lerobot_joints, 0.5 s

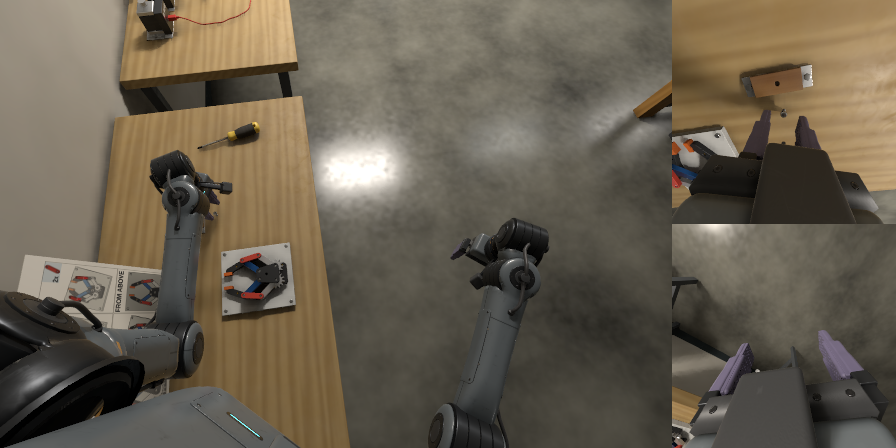R joints 19 -3 -7 79 -2 -98 9, 536 -176 69, 0 0 -100, 0 -100 0, 94. L joints -6 1 35 103 24 -100 51, 306 498 49, 0 0 -100, 95 33 0, 37. Torso joints 609. Base. Camera 206 29 835, 29 18 -94, 53 -85 0
{"right_j1.pos": 18.6, "right_j2.pos": -2.7, "right_j3.pos": -7.0, "right_j4.pos": 78.9, "right_j5.pos": -2.0, "right_j6.pos": -97.7, "right_j7.pos": 9.5, "right_grip.pos": 100, "left_j1.pos": -5.7, "left_j2.pos": 1.0, "left_j3.pos": 34.9, "left_j4.pos": 102.9, "left_j5.pos": 23.9, "left_j6.pos": -99.7, "left_j7.pos": 50.7, "left_grip.pos": 40, "t1.pos": 608.8, "forward.pos": 0.0, "left.pos": 0.0, "turn_left.pos": 0.0}

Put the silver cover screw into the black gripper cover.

{"right_j1.pos": 18.6, "right_j2.pos": -2.7, "right_j3.pos": -7.0, "right_j4.pos": 79.0, "right_j5.pos": -2.0, "right_j6.pos": -97.7, "right_j7.pos": 9.5, "right_grip.pos": 100, "left_j1.pos": -4.8, "left_j2.pos": -0.3, "left_j3.pos": 36.0, "left_j4.pos": 99.6, "left_j5.pos": 23.8, "left_j6.pos": -96.1, "left_j7.pos": 49.5, "left_grip.pos": 25, "t1.pos": 608.7, "forward.pos": 0.0, "left.pos": 0.0, "turn_left.pos": 0.0}
